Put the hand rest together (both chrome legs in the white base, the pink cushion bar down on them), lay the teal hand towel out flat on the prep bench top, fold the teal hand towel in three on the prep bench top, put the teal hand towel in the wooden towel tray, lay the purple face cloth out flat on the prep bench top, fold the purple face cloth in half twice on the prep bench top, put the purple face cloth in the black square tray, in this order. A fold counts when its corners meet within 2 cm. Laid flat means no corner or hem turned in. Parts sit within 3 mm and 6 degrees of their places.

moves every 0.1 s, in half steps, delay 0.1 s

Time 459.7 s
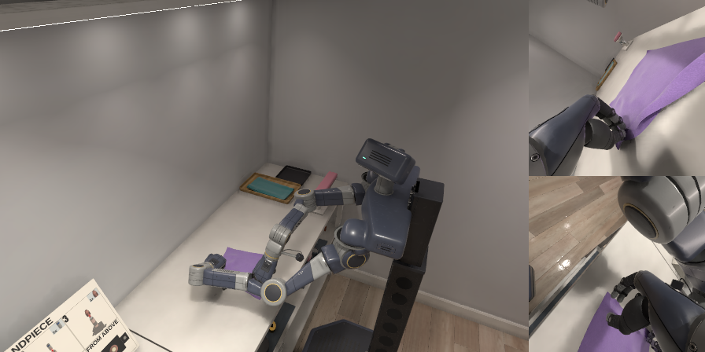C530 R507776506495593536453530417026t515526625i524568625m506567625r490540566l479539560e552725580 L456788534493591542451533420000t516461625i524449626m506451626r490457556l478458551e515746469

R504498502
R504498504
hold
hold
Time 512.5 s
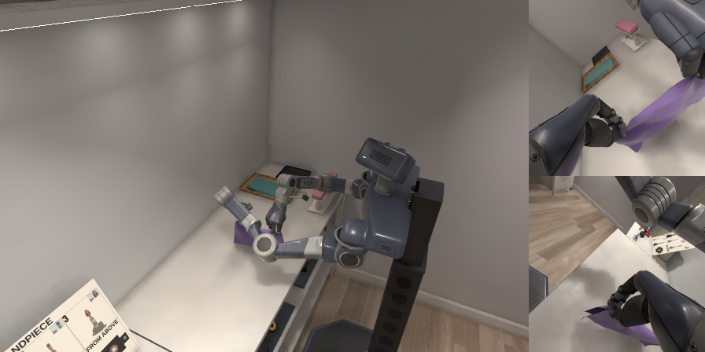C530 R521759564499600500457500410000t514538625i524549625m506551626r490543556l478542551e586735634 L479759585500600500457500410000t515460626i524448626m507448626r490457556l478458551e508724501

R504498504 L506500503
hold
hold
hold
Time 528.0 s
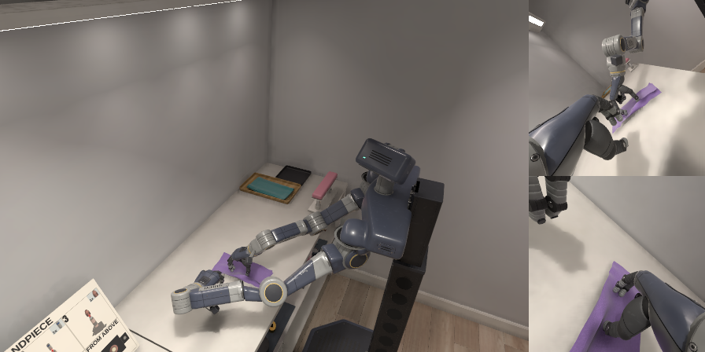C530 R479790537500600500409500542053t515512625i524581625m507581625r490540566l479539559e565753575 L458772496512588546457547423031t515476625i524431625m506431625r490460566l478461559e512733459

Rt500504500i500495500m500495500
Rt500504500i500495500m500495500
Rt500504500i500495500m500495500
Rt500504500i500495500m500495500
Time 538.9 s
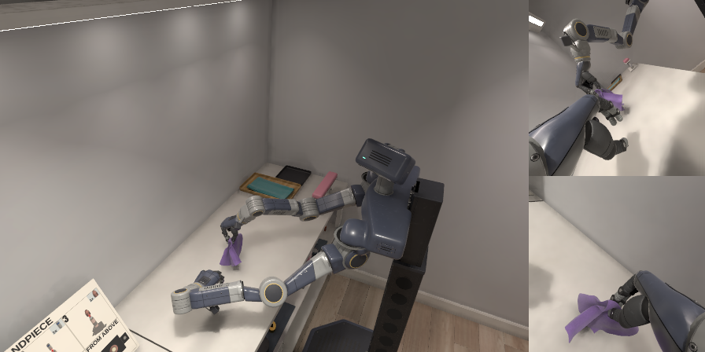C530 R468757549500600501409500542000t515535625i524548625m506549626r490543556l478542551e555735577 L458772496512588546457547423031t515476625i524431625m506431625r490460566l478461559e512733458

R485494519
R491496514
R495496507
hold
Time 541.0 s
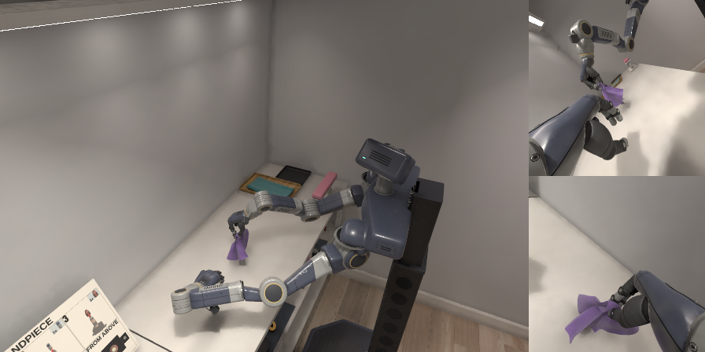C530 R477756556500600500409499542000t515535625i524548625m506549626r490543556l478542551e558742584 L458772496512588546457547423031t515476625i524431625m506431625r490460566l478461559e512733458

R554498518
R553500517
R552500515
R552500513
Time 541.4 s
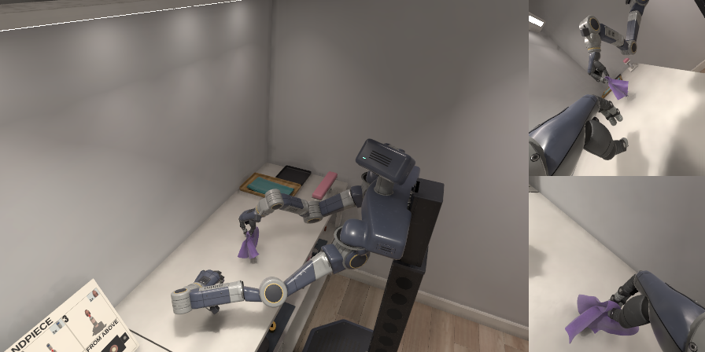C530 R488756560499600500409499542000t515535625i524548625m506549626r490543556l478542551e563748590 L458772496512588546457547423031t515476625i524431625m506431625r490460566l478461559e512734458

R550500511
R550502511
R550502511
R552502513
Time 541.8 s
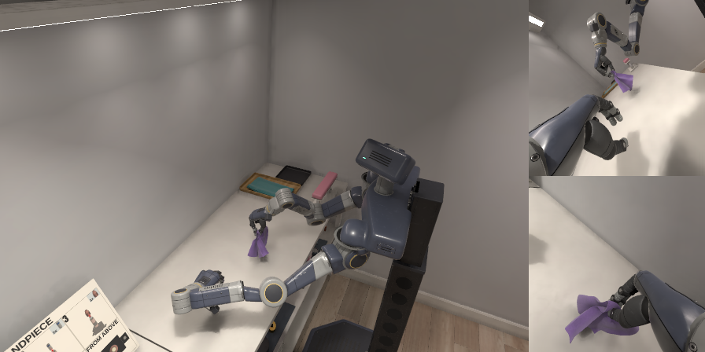C530 R499756562500600500409499542000t515535625i524548625m506549626r490543556l478542551e567754593 L458772496512588546457547423031t515476625i524431625m506431625r490460566l478461559e512734458

R553502511
R552502513
R549498512500500500500e517508525
R548498511e508472571
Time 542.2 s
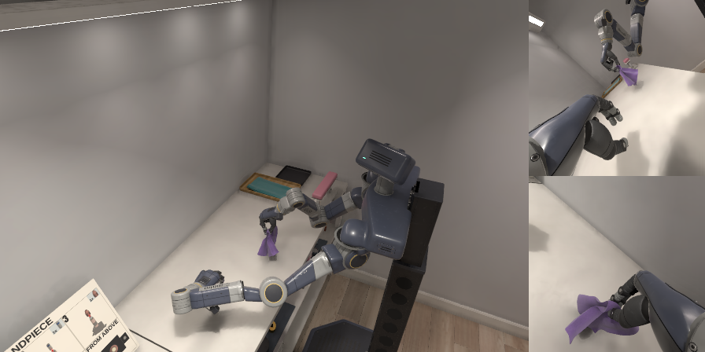C530 R510757564500600500409499542000t515535625i524548625m506549626r490543556l478542551e573759595 L458772496512588546457547423031t515476625i524431625m506431625r490460566l478461559e512733458

R549502512e505450595
R549504512e506452581
R545502508e505460560
R532500506e504470540
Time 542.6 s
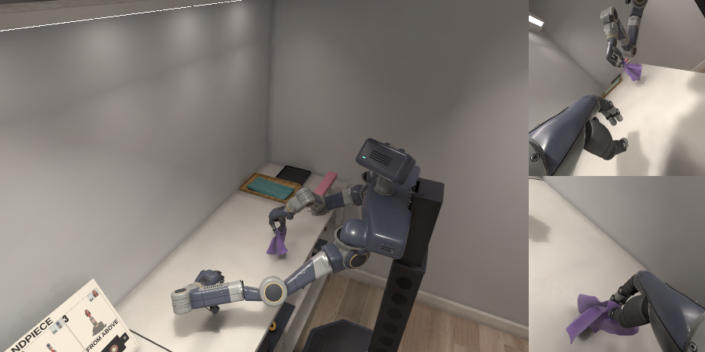C530 R521757567499600501409499542000t515535625i524548625m506549626r490543556l478542551e575752611 L458772496512588546457547423031t515476625i524431625m506431625r490460566l478461559e512733459

R520498504e502480523
R511498501
hold
R503500500
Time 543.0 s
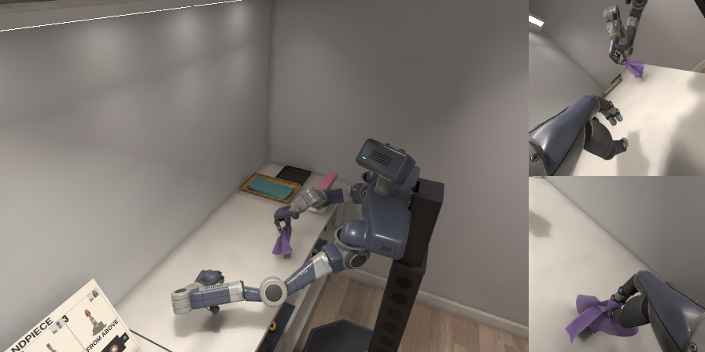C530 R525757568499600501409499542000t515535625i524548625m506549626r490543556l478542551e575747617 L458772496512588546457547423031t515476625i524431625m506431625r490460566l478461559e512733458

hold
hold
R501500501
R499504501e501490510
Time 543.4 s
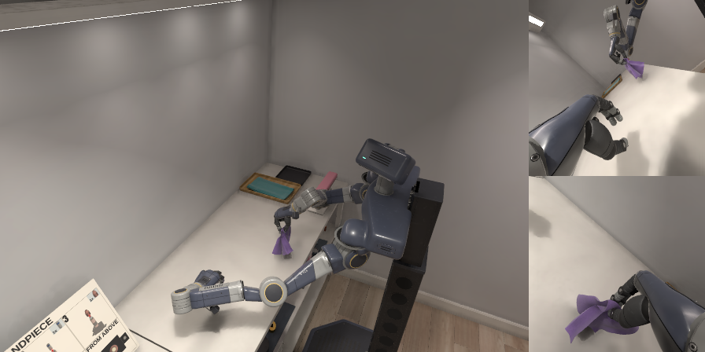C530 R525757567500600500409499542000t515535625i524548625m506549626r490543556l478542551e575747617 L458772496512588546457547423031t515476625i524431625m506431625r490460566l478461559e512733458

R496510501
R493516501e505492512
R486520499
R479520500499500499500
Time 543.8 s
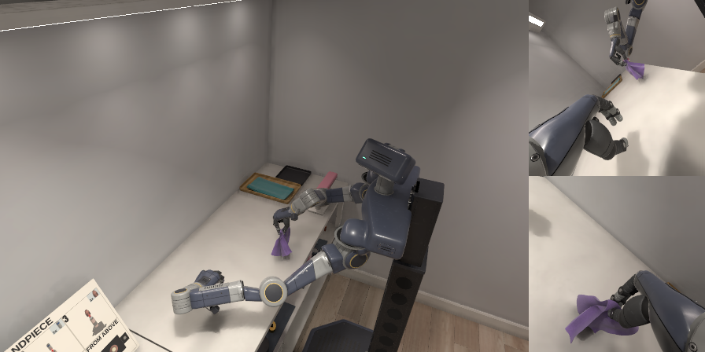C530 R524760567500600500409500542000t515535625i524548625m506549626r490543556l478542551e576746619 L458772496512588546457547423031t515476625i524431625m506431625r490460566l478461559e512733459

R476518500497500497500
R473514500496500496500
R472512501497500494500e492492497
R472512501497500494500
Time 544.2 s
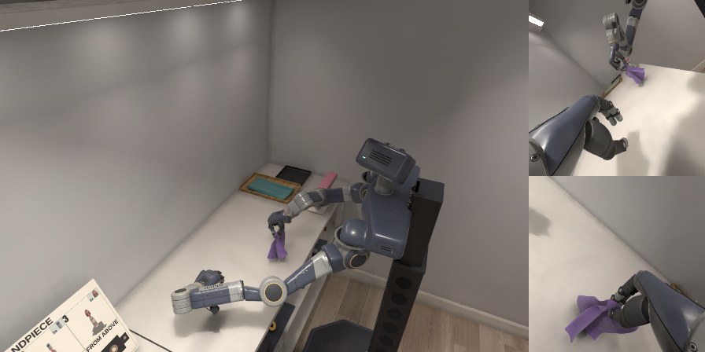C530 R518764567502600499409503542000t515535625i524548625m506549626r490543556l478542551e576746618 L458772496512588546457547423031t515476625i524431625m506431625r490460566l478461559e512733459

R473512500
R476512500497500497500
R476512500497500494500
R474512502497500494500
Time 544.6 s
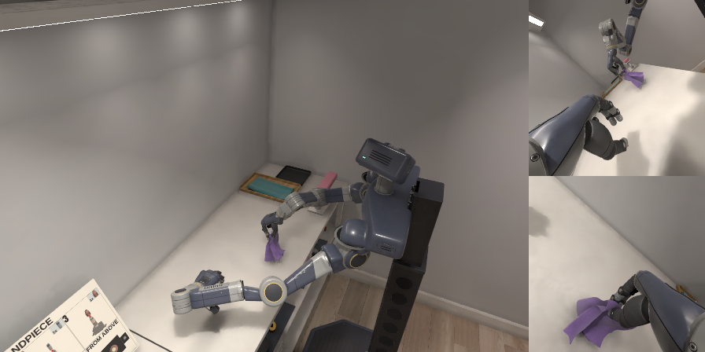C530 R512767567507600497410507542000t515535625i524548625m506549626r490543556l478542551e574745617 L458772496512588546457547423031t515476625i524431625m506431625r490460566l478461559e512733459

R473514503496500496500
R473516506496500496500
R471516504497500494500
R472516501497500494500
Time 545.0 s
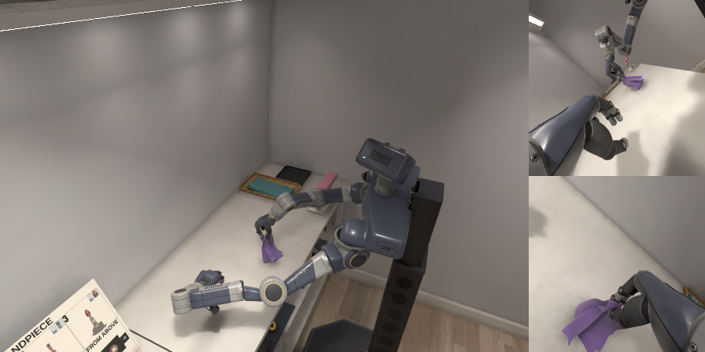C530 R505771568511599495410513542000t515535625i524548625m506549626r490543556l478542551e572744615 L458772496512588546457547423031t515476625i524431625m506431625r490460566l478461559e512733459

R474516502496500496500
R473518503496500496500
R474516502497500494500
R476514503497500494500
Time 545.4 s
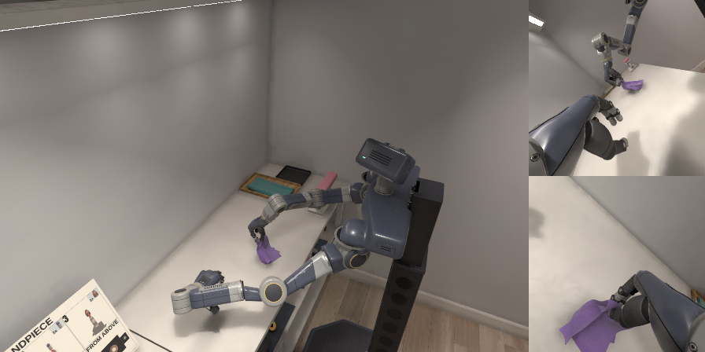C530 R499775568516598492411518541000t515535625i524548625m506549626r490543556l478542551e569744612 L458772496512588546457547423031t515476625i524431625m506431625r490460566l478461559e512733459

R477514502497500494500
R477516502496500496500
R477516502496500496500
R476516503497500494500
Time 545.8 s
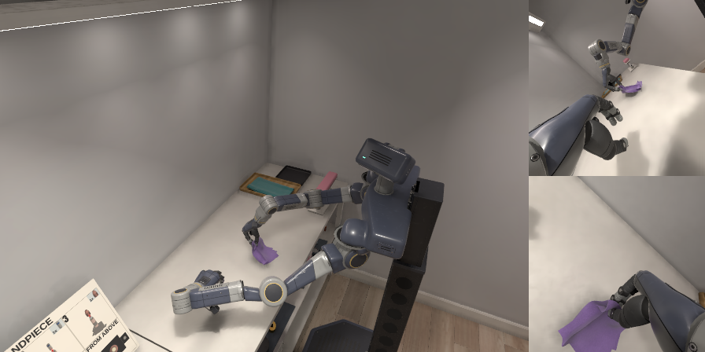C530 R493778568521597490412524541000t515535625i524548625m506549626r490543556l478542551e567742609 L458772496512588546457547423031t515476625i524431625m506431625r490460566l478461559e512733459

R474516502497500494500
R474514502497500494500
R476514503497500494500
R476514506497500497500
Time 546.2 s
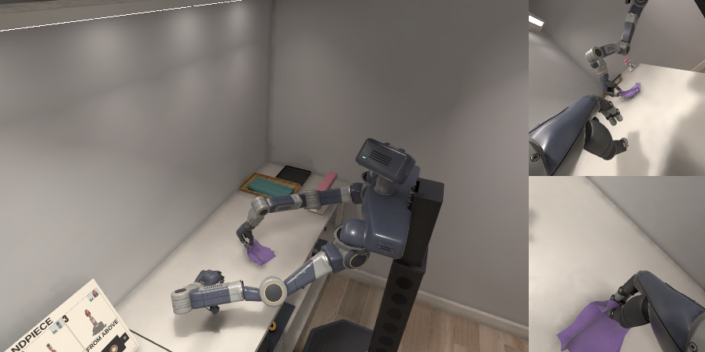C530 R487782568527596488413529540000t515535625i524548625m506549626r490543556l478542551e563740604 L458772496512588546457547423031t515476625i524431625m506431625r490460566l478461559e512733459

R474514504497500497500
R472514501
R473512500499502499500
R477508502
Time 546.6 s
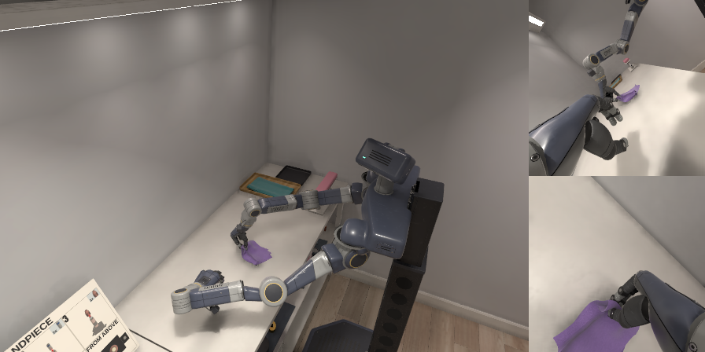C530 R481786569530594486414533540000t515535625i524548625m506549626r490543556l478542551e560737599 L458772496512588546457547423031t515476625i524431625m506431625r490460566l478461559e512733458

R484506503500500500500
R490504504
R496500504
hold
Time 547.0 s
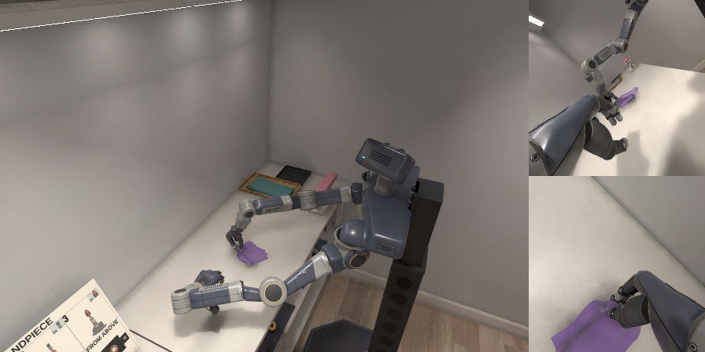C530 R476788569531594486415534540000t515535625i524548625m506549626r490543556l478542551e557734595 L458772496512588546457547423031t515476625i524431625m506431625r490460566l478461559e512733458

hold
hold
R503498500t501514496i498495498m500496497
R501498501t501504498i500505501m500505499r499500503l501499502
R500496503500500503500t501491499i502519501m500519500r500496505l501498505
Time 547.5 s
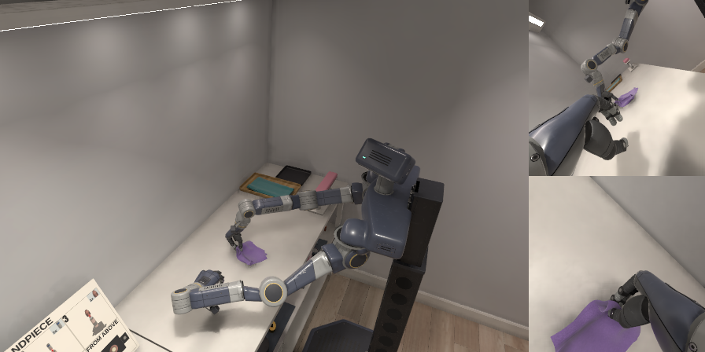C530 R476788569530594486415534540000t515535625i524548625m506550626r490543556l478542551e557734595 L458772496512588546457547423031t515476625i524431625m506431625r490460566l478461559e512733458

R500494503501500504500t500484499i501522501m500523500r500499506l501498507
R500494503503500506500t500483500i499519500m500519500r500499504l500499506
R499494501504500507500t500490500i498512499r500500502
R500492503504500507500t500497500i499505499r500500502l500500502
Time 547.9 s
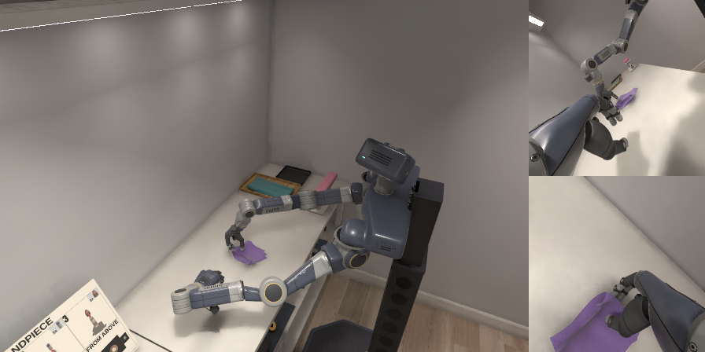C530 R475787570527595487414530540036t515521624i524571626m506573625r490541562l479539558e557735595 L458772496512588546457547423031t515476625i524431625m506431625r490460566l478461559e512733458

R500490503503500506500r500500502
R500484503502500509500r500500502
R503476503505500512500r500500502
R508468500506500513500
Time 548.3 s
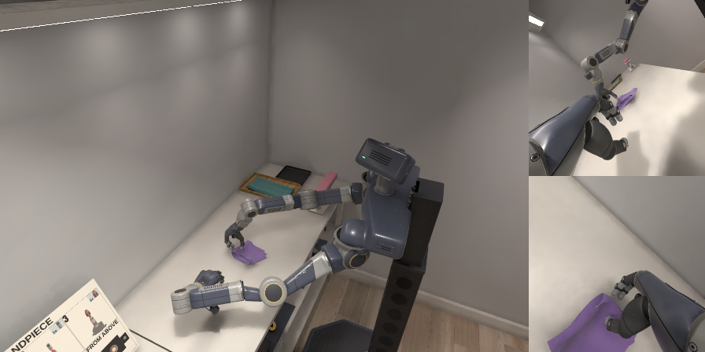C530 R474784570521597490412523541040t515519624i524574625m506574625r490541565l479539559e558735597 L458772496512588546457547423031t515476625i524431625m506431625r490460566l478461559e512733458

R513462499506500513500r500499501
R517458498505500512500
R520456498505500512500
R526458498504500510500e507494523
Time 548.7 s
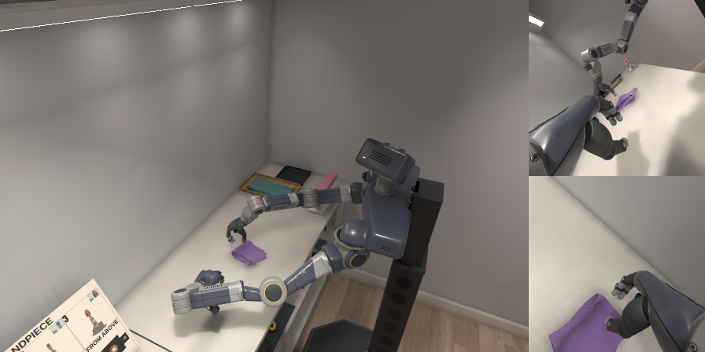C530 R476776570511599495410513542040t515519624i524574625m506574625r490540566l479539560e560736602 L458772496512588546457547423031t515476625i524431625m506431625r490460566l478461559e512733458

R527464500503500506500
R518478502
hold
hold
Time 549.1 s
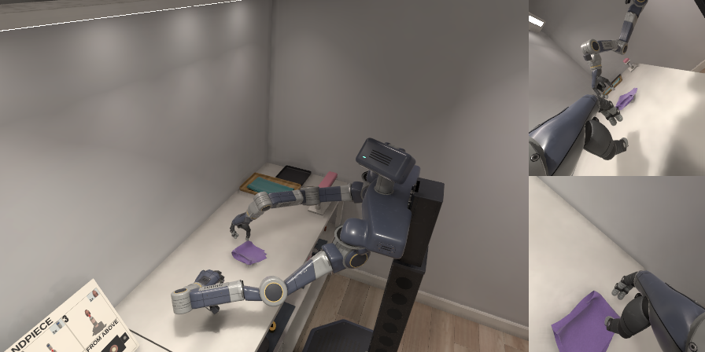C530 R480770570507600496410508542040t515519624i524574625m506574625r490540566l479539560e562736606 L458772496512588546457547423031t515476625i524431625m506431625r490460566l478461559e512733459

hold
R504498502501496501500 L507498505t500504500i500496500m500496500
R506496503501492501500 L512498511497498500500t500512500i500488500m500488500
R507496507503486503500 L517496519496494501500t500511500e523534474
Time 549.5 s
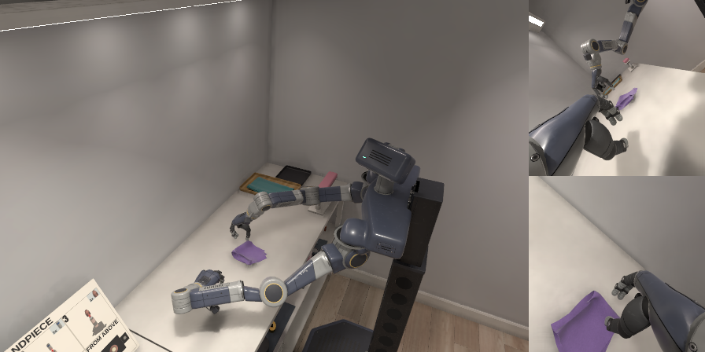C530 R480770570507600497409508540040t515519624i524574625m506574625r490540566l479539560e562736606 L458772497513588546457547423035t515478625i524428625m506428625r490460566l478461559e512733458

R507494510506480503500 L524496527494492500500
R506492513506474503500 L529496533493490498500
R506492516506470503500 L534496537493490501500
R506492516507470505500 L536496540493490501500
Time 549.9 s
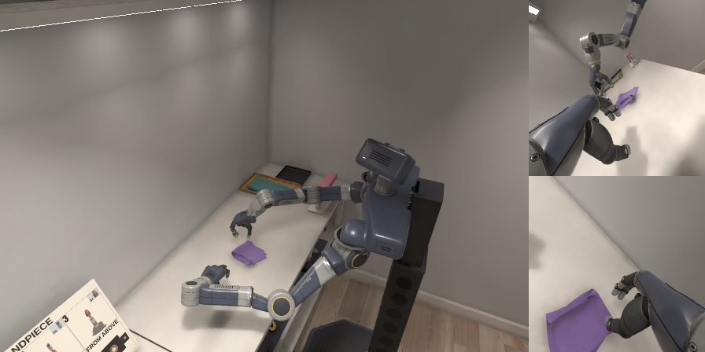C530 R480769573505600502403505525040t515519624i524574625m506574625r490540566l479539560e564737610 L463771503510590542462542418054t515487625i524419625m506419625r490460566l478461559e518742453

R505492514507470505500 L535496539493490498500
R506494516507470505500 L532496538493490498500e522524491
R506494516505468506500e517498528 L531496540492488500500
R506494516505468506500 L531496540492488500500
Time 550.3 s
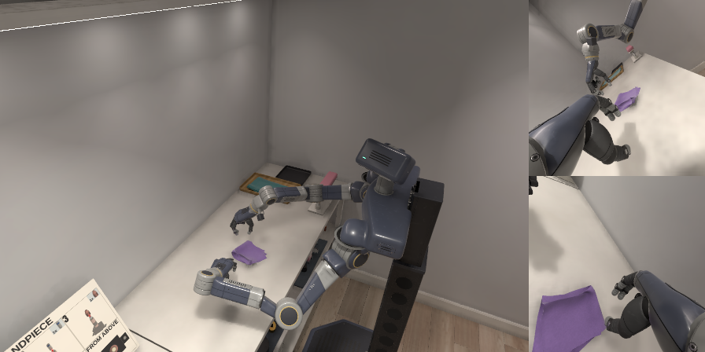C530 R481767576501600508400501501040t515519624i524574625m506574625r490540566l479539560e568738615 L470771511507593537469537412054t515488625i524419625m506419625r490460566l478461559e525750450

R508492515507470505500 L532498541493490501500
R508494515506470503500 L532498541493490501500
R506494516506470503500 L532498538493490498500
R506492516507470505500 L535498539493490498500
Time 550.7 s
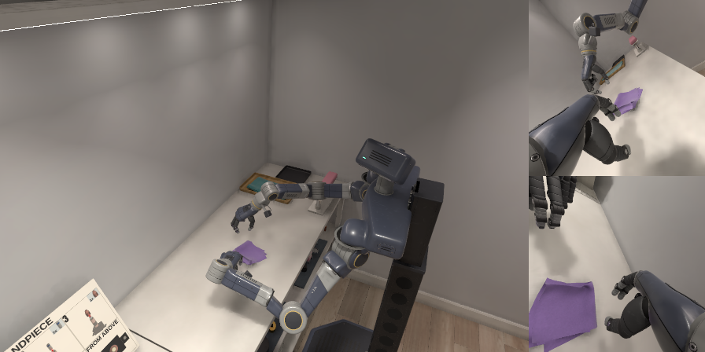C530 R482766580495599513403498477040t515519624i524574625m506574625r490540566l479539560e572738621 L476771520504595531477531408054t515488625i524419625m506419625r490460566l478461559e529755450

R506492516505470506500 L535500539492490500500
R506494516505470506500 L535498539492490500500
R505494517507468505500 L532496538492490500500e503504503
R505494517507468505500 L529496541492490500500
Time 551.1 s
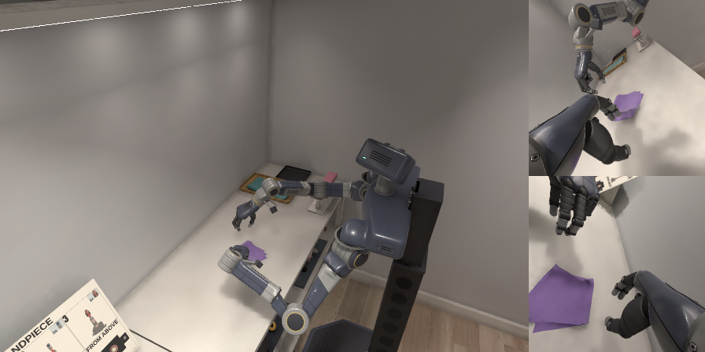C530 R482765583488598516411496455040t515519624i524574625m506574625r490540566l479539560e575738624 L484771528503597525484525405054t515488625i524419625m506419625r490460566l478461559e532759451

R506492516507470505500 L528496542493490501500
R508492517507470505500 L528498542492488500500
R508490517506470503500 L528502540492488500500
R508492517506470503500e505490512 L525504540492488500500
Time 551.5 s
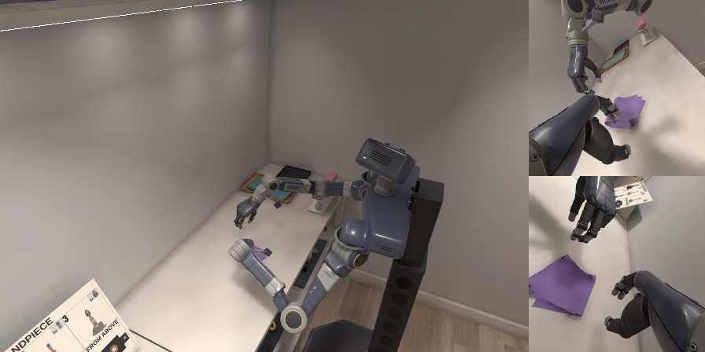C530 R483763587481597517424496435040t515519624i524574625m506574625r490540566l479539560e578738627 L489771537501598519493519402054t515488625i524419625m506419625r490460566l478461559e532760453

R506492519507470505500 L523506544490488501500
R505492517507468505500 L523508544490488501500
R506494516507470505500 L523506544492488500500e484490518
R506494513506474503500 L522506542492488500500
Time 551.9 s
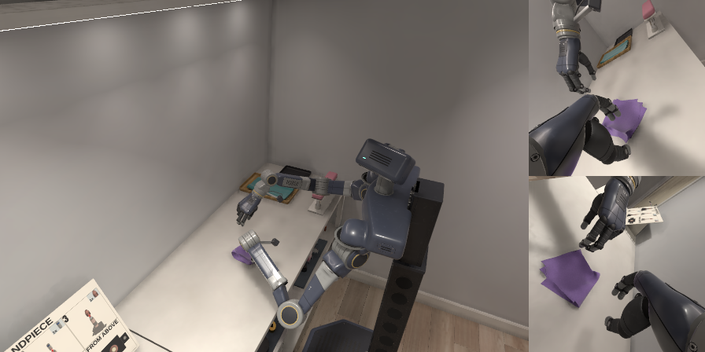C530 R483762591474595516442498419040t515519624i524574625m506574625r490540566l479539560e579736629 L494773546500599511502511401054t515488625i524419625m506419625r490460566l478461559e530760457

R506494513506476503500 L521506541490488501500
R504496507503482503500 L522508542489488499500
R504498504501490501500 L523510544492488500500
L523514541493490501500
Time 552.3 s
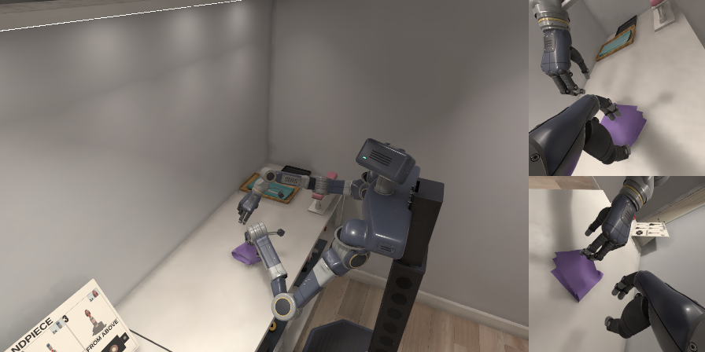C530 R484761593469594515455499411040t515519624i524574625m506574625r490540566l479539560e579736629 L499775556500600503511503401054t515488625i524419625m506419625r490460566l478461559e525758462

L522518537494494500500
L518520532
L513520526
L509514516
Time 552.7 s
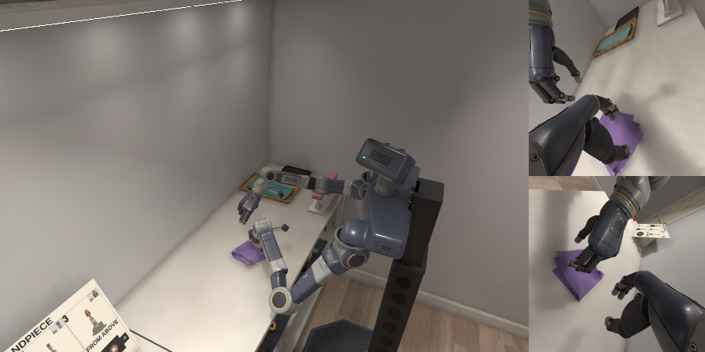C530 R484761593469594515456500410040t515519624i524574625m506574625r490540566l479539560e579736629 L503779563500600500515500401054t515488625i524419625m506419625r490460566l478461559e523758469

L508508509
hold
L503500500
hold
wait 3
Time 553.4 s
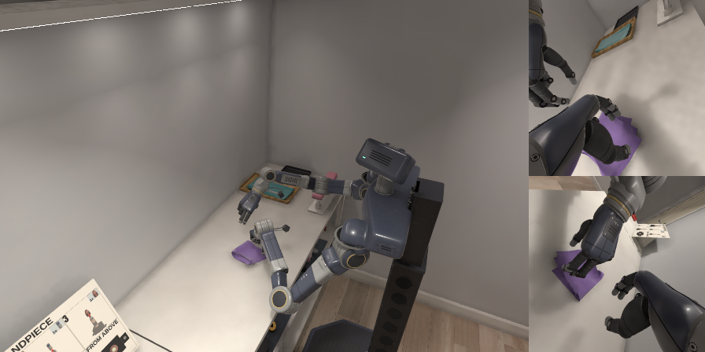C530 R484761593469594515456500410040t515519624i524574625m506574625r490540566l479539560e579736629 L504781565500600500515500401054t515488625i524419625m506419625r490460566l478461559e524759470

R501498499 L499500499
hold
L500498497
hold
hold
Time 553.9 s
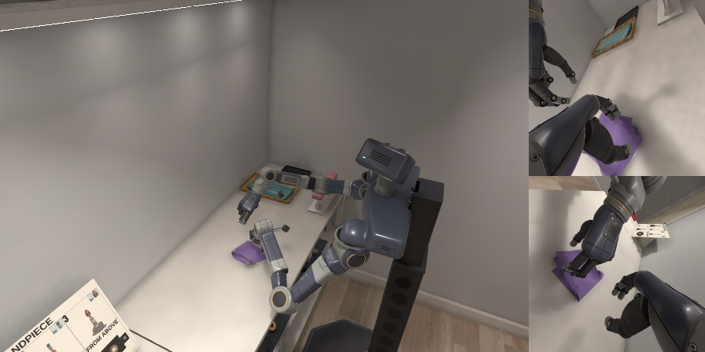C530 R484761593469594515456500410040t515519624i524574625m506574625r490540566l479539560e579735629 L503781565500600500515500401054t515488625i524419625m506419625r490460566l478461559e524759470

L503502500t500496500i500504500m500503500
L504504502t500495500i500502500m500502500
L506506503t500497500i500503500m500503500
L507510505500502500500t500496500
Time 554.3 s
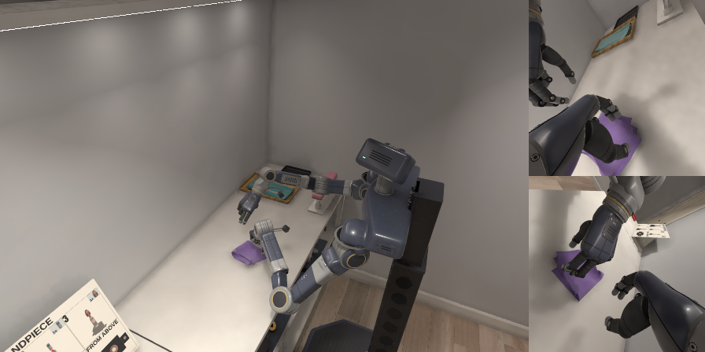C530 R484761593469594515456500410040t515519624i524574625m506574625r490540566l479539560e579735629 L503781565500600500515500401048t515484625i524421625m506421625r490460566l478461559e524759470

L507514507500504500500t499500500i500501500m500501500
L508516509500504500500t500501500
L509518510e501502501
L510520508501502501500t500501500
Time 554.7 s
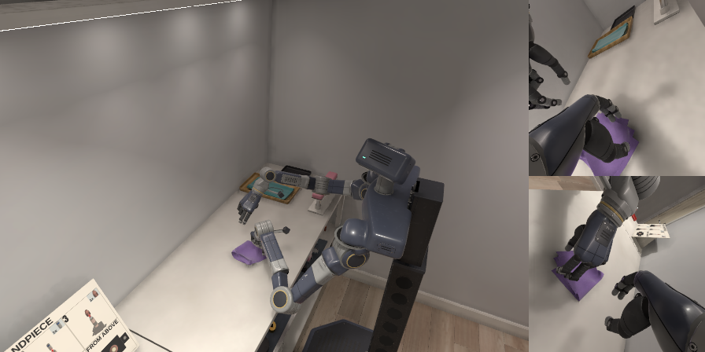C530 R484761593469594515456500410040t515519624i524574625m506574625r490540566l479539560e579735629 L505785567500600500513500401047t515484625i524422625m506422625r490460566l478461559e525760471

L506518503
L503516500
L503510500500500500500
L503506500
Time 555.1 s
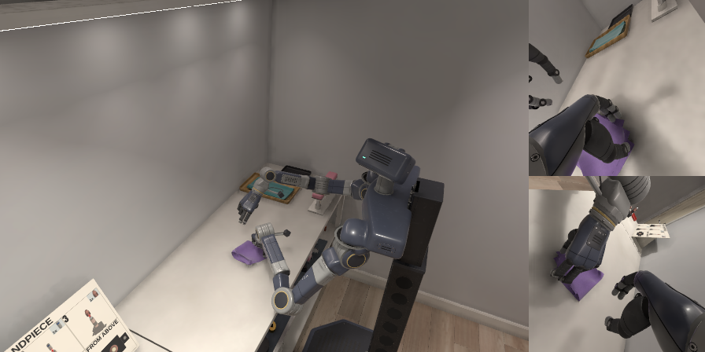C530 R484761593469594515456500410040t515519624i524574625m506574625r490540566l479539560e579735629 L505789568500600500512500401047t515484625i524422625m506422625r490460566l478461559e526761471

hold
hold
hold
L501502501
L501506501
